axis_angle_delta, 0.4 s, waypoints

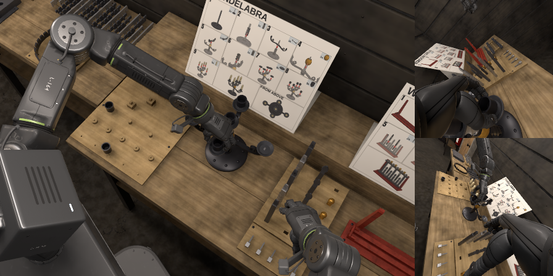R 471 -225 324, 0 0 -100, 44 90 0, 81, tips 13 -10 103, 18 89 104, 3 89 105, -11 90 102, -24 88 86. L 513 90 200, 0 2 -100, -51 86 2, 36, tips 14 -15 105, 20 -64 106, 6 -64 106, -8 -34 51, -18 -32 46. Base. Camera 188 -290 1190, 28 37 -89, 80 -59 1

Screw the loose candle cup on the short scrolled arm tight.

right position: 0.1 0.0 0.0
left position: 0.0 -0.2 0.1; rotation: -0.02 -0.01 1.00 47.3; gripper: 3.6; thumb: -0.1 0.1 0.0; index: 0.0 0.0 0.0; middle: 0.0 0.0 -0.1; ring: 0.0 0.0 0.5; little: 0.0 0.0 0.3
base: 0.0 0.0 0.0
